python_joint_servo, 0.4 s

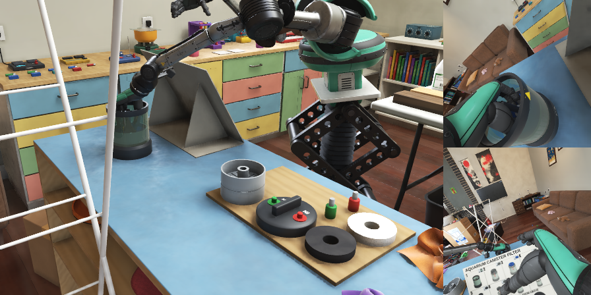R joints 61 46 -27 109 -89 60 -130, 521 -67 393, -14 85 -51, 97 22 12, 96, tips 15 -12 123, 21 106 124, 4 106 125, -13 107 122, -28 104 102. L joints -65 140 40 69 131 -23 -23, 670 290 84, 5 5 -100, -88 47 -2, 19, tips 15 -29 124, 24 -63 126, 6 -63 125, -10 -43 56, -22 -42 50. Torso joints 224. Base. Camera 309 1463 526, 6 -92 -39, -100 -7 1
right.servo_j([1.066, 0.806, -0.475, 1.908, -1.547, 1.045, -2.274])
right.gripper.move(0.096)
right.move_thumb(0.015, -0.012, 0.123)
right.move_index(0.021, 0.106, 0.124)
right.move_middle(0.004, 0.106, 0.125)
right.move_ring(-0.013, 0.107, 0.122)
right.move_little(-0.028, 0.104, 0.102)
left.servo_j([-1.131, 2.441, 0.701, 1.205, 2.294, -0.395, -0.408])
left.gripper.move(0.019)
left.move_thumb(0.015, -0.029, 0.124)
left.move_index(0.024, -0.063, 0.126)
left.move_middle(0.006, -0.063, 0.125)
left.move_ring(-0.010, -0.043, 0.056)
left.move_little(-0.022, -0.042, 0.050)
torso.move(0.224)
base.move(0.000, 0.000, 0.000)

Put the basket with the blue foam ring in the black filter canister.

left.servo_j([-1.134, 2.444, 0.702, 1.203, 2.294, -0.393, -0.407])
left.gripper.move(0.004)
left.move_thumb(0.015, -0.036, 0.122)
left.move_index(0.023, -0.059, 0.124)
left.move_middle(0.006, -0.058, 0.123)
